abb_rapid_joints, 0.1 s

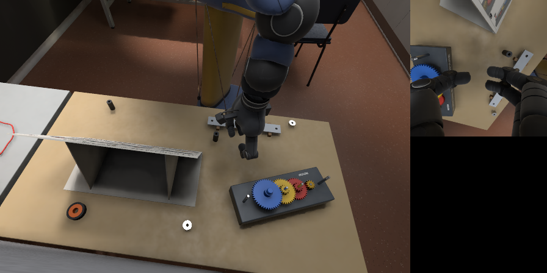R joints 4 125 -44 120 -42 14 -29, 380 -739 963, -2 2 -100, -77 64 2, 28, tips 0 -26 158, 15 25 160, -15 24 161. Torso joints 720. Base. Camera 464 -1059 1472, -29 45 -85, 80 59 4
MoveAbsJ [4.4,124.7,-44.1,120.0,-41.9,14.4,-29.5], vmax, fine, tool0;
g_MoveTo 28.4;
Set_thumb [0.0,-26.4,158.2];
Set_index [15.2,24.6,160.2];
Set_middle [-15.2,24.3,160.5];
Set_torso [720.1];
Set_base [0.0,0.0,0.0];

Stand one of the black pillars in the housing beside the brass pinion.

MoveAbsJ [7.6,126.2,-50.2,124.8,-39.2,10.5,-29.5], vmax, fine, tool0;
g_MoveTo 28.8;
Set_thumb [0.0,-26.9,158.3];
